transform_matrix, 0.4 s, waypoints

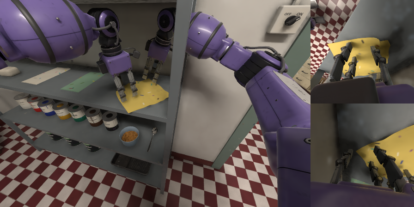R 727 -305 970, 34 13 -93, -72 67 -17, 60. L 655 -137 954, 6 -12 -99, 99 14 4, 55. Camera 214 -42 1229, 68 -38 -62, -48 -87 0
right matrix: -0.603 -0.724 0.336 0.727 -0.732 0.669 0.129 -0.305 -0.318 -0.168 -0.933 0.970; gripper: 0.060
left matrix: -0.138 0.989 0.060 0.655 0.983 0.144 -0.116 -0.137 -0.123 0.043 -0.992 0.954; gripper: 0.055

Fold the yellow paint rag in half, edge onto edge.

right matrix: -0.602 -0.724 0.336 0.727 -0.732 0.669 0.130 -0.305 -0.319 -0.167 -0.933 0.970
left matrix: -0.066 0.998 0.005 0.658 0.998 0.066 -0.001 -0.142 -0.001 0.005 -1.000 0.947; gripper: 0.056
